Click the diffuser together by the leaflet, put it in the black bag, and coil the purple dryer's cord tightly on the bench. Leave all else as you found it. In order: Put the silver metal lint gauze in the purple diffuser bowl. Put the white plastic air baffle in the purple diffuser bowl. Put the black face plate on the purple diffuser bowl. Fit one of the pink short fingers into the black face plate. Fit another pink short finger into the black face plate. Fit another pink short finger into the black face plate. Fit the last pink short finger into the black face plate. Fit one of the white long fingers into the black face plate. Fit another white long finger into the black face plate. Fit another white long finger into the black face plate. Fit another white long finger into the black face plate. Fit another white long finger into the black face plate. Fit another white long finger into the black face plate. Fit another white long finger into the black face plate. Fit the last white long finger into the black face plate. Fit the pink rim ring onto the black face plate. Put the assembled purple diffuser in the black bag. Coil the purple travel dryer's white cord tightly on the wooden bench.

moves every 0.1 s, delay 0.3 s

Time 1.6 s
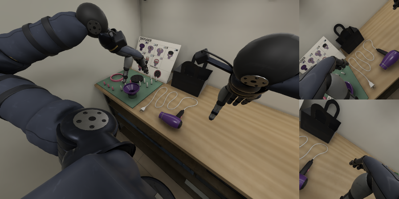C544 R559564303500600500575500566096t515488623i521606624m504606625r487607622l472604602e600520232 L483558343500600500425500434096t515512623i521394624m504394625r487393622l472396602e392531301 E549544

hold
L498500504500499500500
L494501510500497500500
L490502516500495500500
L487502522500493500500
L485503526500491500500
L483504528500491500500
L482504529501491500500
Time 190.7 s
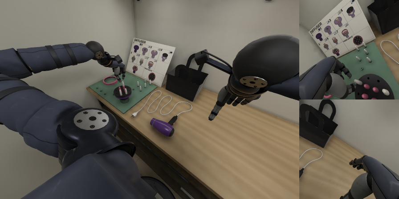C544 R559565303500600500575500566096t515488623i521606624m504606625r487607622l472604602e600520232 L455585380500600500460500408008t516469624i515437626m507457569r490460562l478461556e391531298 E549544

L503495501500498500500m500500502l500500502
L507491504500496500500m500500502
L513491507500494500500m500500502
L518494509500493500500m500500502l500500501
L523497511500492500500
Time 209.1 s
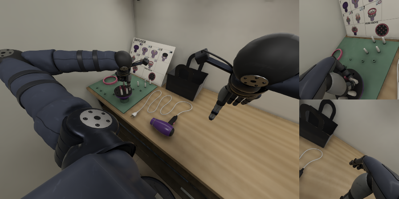C544 R559564303500600500575500566096t515488623i521606624m504606625r487607622l472604602e600520232 L466590369500600500536500407000t516463624i517446626m507455563r490457556l478458551e400535317 E549544

L501503499
L502502499
L501503500t501491497
hold
L500504500
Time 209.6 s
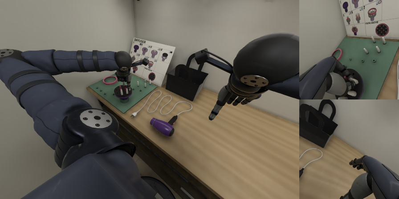C544 R559564303500600500575500566096t515488623i521606624m504606625r487607622l472604602e600520232 L466590369500600500536500407000t516463624i517446626m507455563r490457556l478458551e399535317 E549544

hold
hold
L501502498
hold
L500503500
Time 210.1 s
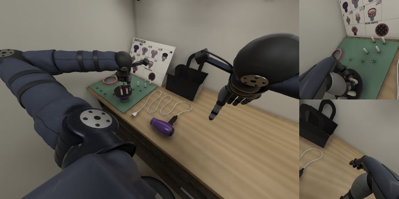C544 R559564303500600500575500566096t515488623i521606624m504606625r487607622l472604602e600520232 L466590369500600500536500407000t516463624i517446626m507455563r490457556l478458551e400535317 E549544

hold
L500504500
hold
L500504498
L500502498
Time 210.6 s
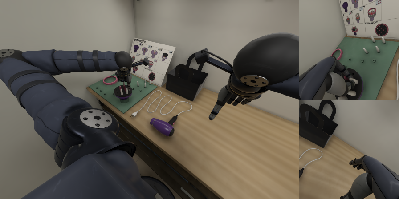C544 R559564303500600500575500566096t515488623i521606624m504606625r487607622l472604602e600520232 L466590369500600500536500407000t516463624i517446626m507455563r490457556l478458551e400535317 E549544

hold
L500503500
L500504500
hold
L500504500
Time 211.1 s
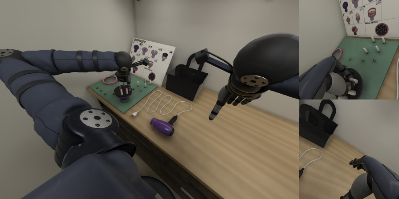C544 R559564303500600500575500566096t515488623i521606624m504606625r487607622l472604602e600520232 L466590368500600500536500407000t516463624i517446626m507455563r490457556l478458551e400534317 E549544

L500504499
L499502499
L499503499
hold
hold
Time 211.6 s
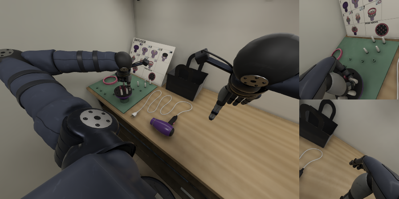C544 R559564303500600500575500566096t515488623i521606624m504606625r487607622l472604602e600520232 L466590368500600500536500407000t516463624i517446626m507455563r490457556l478458551e399534317 E549544

L500504500
hold
L498503499
L499502499
L500503500
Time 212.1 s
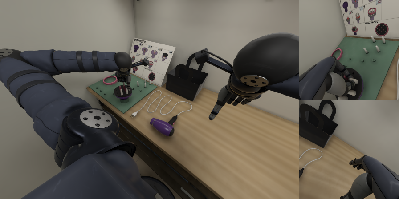C544 R559564303500600500575500566096t515488623i521606624m504606625r487607622l472604602e600520232 L466590368500600500536500407000t516463624i517446626m507455563r490457556l478458551e399534317 E549544

hold
L500504500
hold
L499504500
L498503500
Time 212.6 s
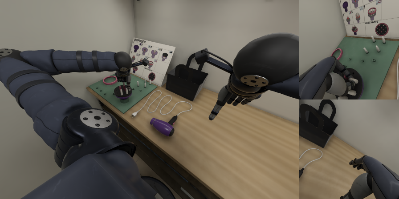C544 R559564303500600500575500566096t515488623i521606624m504606625r487607622l472604602e600520232 L466590368500600500536500407000t516463624i517446626m507455563r490457556l478458551e399534316 E549544

L499502500
L500503500
hold
L499504500
hold
L499503500
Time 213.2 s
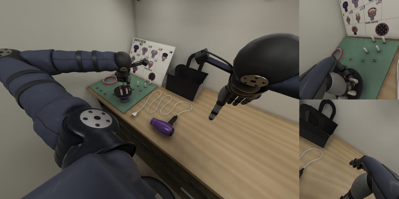C544 R559564303500600500575500566096t515488623i521606624m504606625r487607622l472604602e600520232 L466590368500600500536500407000t516463624i517446626m507455563r490457556l478458551e399534316 E549544

L499502501
hold
L499503500t500491497
L500504500
hold
L499505500
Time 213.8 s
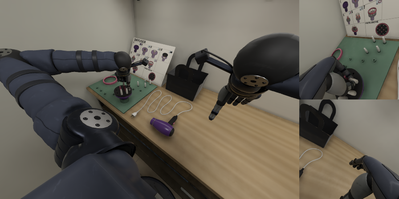C544 R559564303500600500575500566096t515488623i521606624m504606625r487607622l472604602e600520232 L466590369500600500536500407000t516463624i517446626m507455563r490457556l478458551e399534316 E549544

L500503500
L500502500
L500503501
L499504501
L499504500
hold
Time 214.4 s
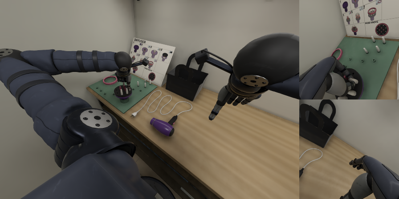C544 R559564303500600500575500566096t515488623i521606624m504606625r487607622l472604602e600520232 L466590369500600500536500407000t516463624i517446625m507455563r490457556l478458551e399534317 E549544

L500504500
L500503499
L499502499
L499503500
hold
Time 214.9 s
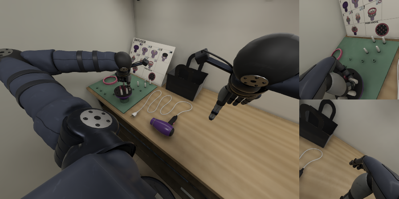C544 R559564303500600500575500566096t515488623i521606624m504606625r487607622l472604602e600520232 L466591369500600500536500407000t516463624i517446625m507455563r490457556l478458551e399534317 E549544

L499504500
hold
hold
L500502499
hold
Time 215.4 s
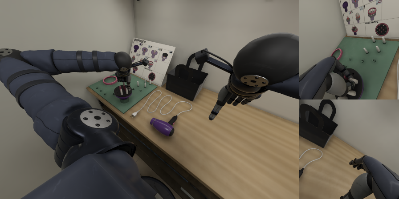C544 R559564303500600500575500566096t515488623i521606624m504606625r487607622l472604602e600520232 L466591369500600500536500407000t516463624i517446625m507455563r490457556l478458551e399534317 E549544

L499503500
L499504500
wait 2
L500503500
L500502499
hold
L499503499
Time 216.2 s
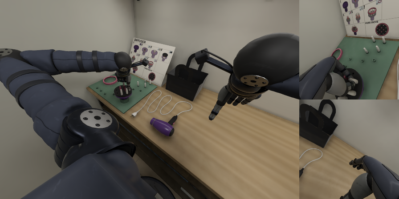C544 R559564303500600500575500566096t515488623i521606624m504606625r487607622l472604602e600520232 L466591369500600500536500407000t516463624i517446625m507455563r490457556l478458551e399534316 E549544

L499504500
hold
hold
Lt501490497
L500505500t501489497i501510496
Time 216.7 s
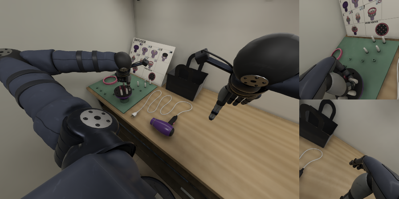C544 R559564303500600500575500566096t515488623i521606624m504606625r487607622l472604602e600520232 L466591368500600500536500407000t516463624i517446625m507455563r490457556l478458551e399534316 E549544

hold
L500505499
L500506499
L500506500
hold
L500505500
hold
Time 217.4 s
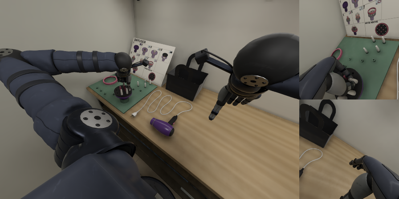C544 R559564303500600500575500566096t515488623i521606624m504606625r487607622l472604602e600520232 L466591368500600500536500407000t515463624i516446625m507455563r490457556l478458551e399534317 E549544

L500506499
hold
L500506500
hold
L499506500
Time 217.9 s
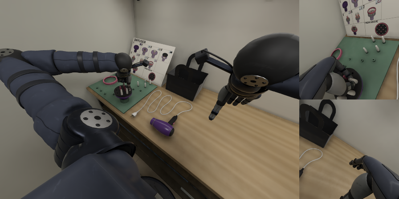C544 R559564303500600500575500566096t515488623i521606624m504606625r487607622l472604602e600520232 L466591369500600500536500407000t515463624i516446625m507455563r490457556l478458551e399534317 E549544

hold
hold
L500501501500500500500
L499502500
L499505500
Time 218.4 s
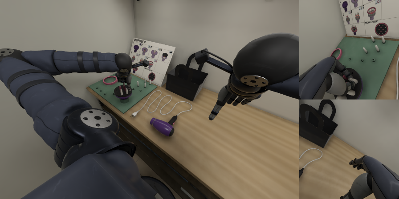C544 R559564303500600500575500566096t515488623i521606624m504606625r487607622l472604602e600520232 L466591369500600500536500407000t515463624i516446625m507455563r490457556l478458551e399534317 E549544

L499504499499500501500
L499503500
L499503501
hold
hold
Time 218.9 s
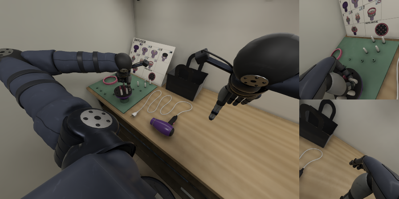C544 R559564303500600500575500566096t515488623i521606624m504606625r487607622l472604602e600520232 L466591368500600500536501407000t515463624i516446625m507455563r490457556l478458551e399534317 E549544

L500503499
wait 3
L500501500
L500499500
L500498500
L500497500t502488496
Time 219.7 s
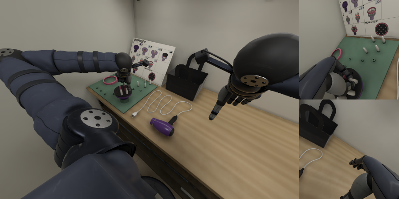C544 R559564303500600500575500566096t515488623i521606624m504606625r487607622l472604602e600520232 L466591368499600500536500407000t515463624i516446625m507455563r490457556l478458551e400534317 E549544

hold
hold
hold
hold
hold
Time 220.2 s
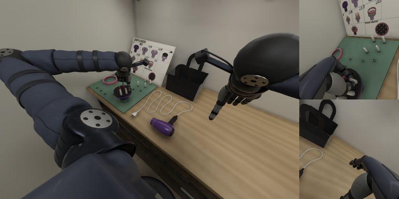C544 R559564303500600500575500566096t515488623i521606624m504606625r487607622l472604602e600520232 L466590368499600500536500407000t515463624i516446625m507455563r490457556l478458551e400534317 E549544

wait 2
L500500499t501494498i501505498
Lt499500500i500501500
Lt500502500i500499500
Lt500503500i500498500
L500497500t501503500i500496500
L500493500t500505500i499492500m500500502r500501502l500501501
L500487500t500503500m500502506r500504504l501503503
L500484499i499496500m500501504r500501505l501502505
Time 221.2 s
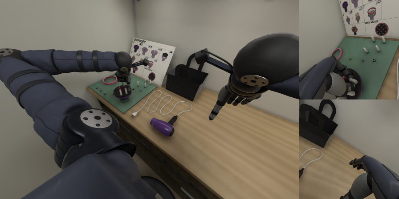C544 R559564303500600500575500566096t515488623i521606624m504606625r487607622l472604602e600520232 L466590368499600500536500407001t515466624i516444626m507455563r490457556l478458551e400534317 E549544

L500489499m500501507r500501503
Lr500499505l500500502
Lm500500505l500499503
hold
L500499501m499500502r500500502l500500503
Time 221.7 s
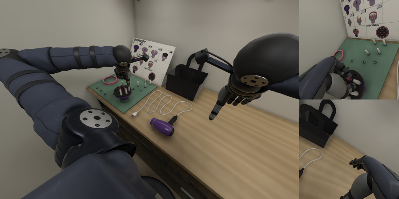C544 R559564303500600500575500566096t515488623i521606624m504606625r487607622l472604602e600520232 L466585368499600500536500407008t515469624i515437626m507456568r490459561l479461555e399534316 E549544

L501495503500501500500
L502491507500502500500r500501501
L504491514500504500500r500501501
L505494522500506499500
L505497526500506500500
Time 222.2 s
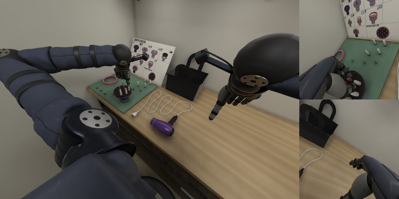C544 R559564303500600500575500566096t515488623i521606624m504606625r487607622l472604602e600520232 L466584369499600500536500407008t515469624i515437626m506456574r490459565l478461559e399534316 E549544

L506499528500506500500
L507501529501507500500
L508502530501507500500
L508502531501507500500
L508502531500507499500
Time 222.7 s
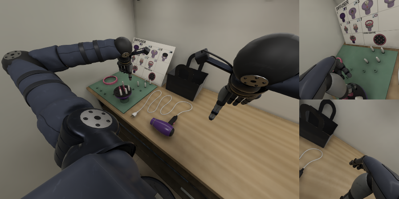C544 R559564303500600500575500566096t515488623i521606624m504606625r487607622l472604602e600520232 L469581380500600499526499404008t515469624i515437626m506456574r490460566l478461559e402537321 E549544

L507502530500507499500
L507505528501507500500
L506510523501506500500
L504515519501506500500
L503521513501507500500
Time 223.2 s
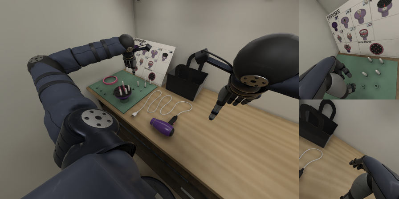C544 R559564303500600500575500566096t515488623i521606624m504606625r487607622l472604602e600520232 L473582397500600499513499401008t515469624i515437626m506456574r490460566l478461559e408544329 E549544

L502526508501507500500
L501528504501507500500
L501527503500506499500
L501527502500504499500
L500526501
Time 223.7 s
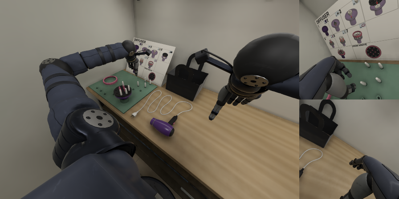C544 R559564303500600500575500566096t515488623i521606624m504606625r487607622l472604602e600520232 L475592406500600500500500400008t515469624i515437626m506456574r490460566l478461559e411547332 E549544

L499520500
L500512499
L500505499
hold
hold
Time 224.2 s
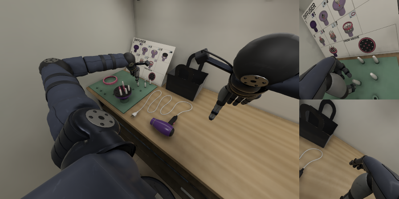C544 R559564303500600500575500566096t515488623i521606624m504606625r487607622l472604602e600520232 L475606408500600500494500400008t515469624i515437626m506456574r490460566l478461559e411547332 E549544

L500500500
hold
L500502500
L501504500
L500505500
L500504500
L500503500
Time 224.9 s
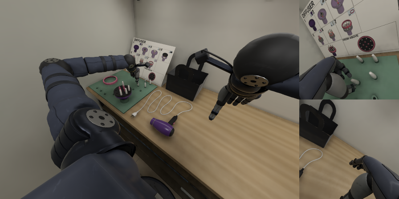C544 R559564303500600500575500566096t515488623i521606624m504606625r487607622l472604602e600520232 L475608408500600500494500400008t515469624i515437626m506456574r490460566l478461559e411547332 E549544

L500502500
hold
L500500500
hold
hold
